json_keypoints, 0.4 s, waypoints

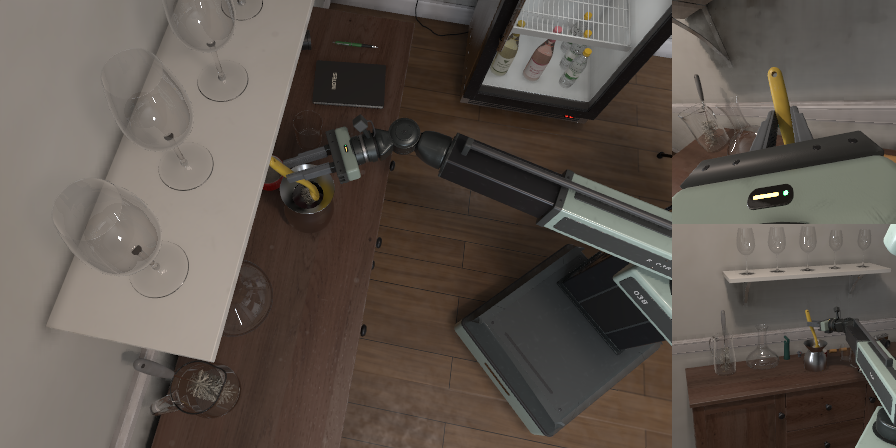R 660 -712 257, 93 -34 -17, -34 -94 0, 24. Camera 864 -255 1222, -21 -29 -93, -83 56 1
{"arm": {"points": [549.0, -671.4, 277.5, 667.6, -691.0, 256.7, 652.6, -732.3, 256.6]}}

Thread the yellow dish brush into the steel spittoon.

{"arm": {"points": [548.8, -671.4, 232.4, 663.6, -702.3, 213.3, 656.8, -721.1, 213.2]}}
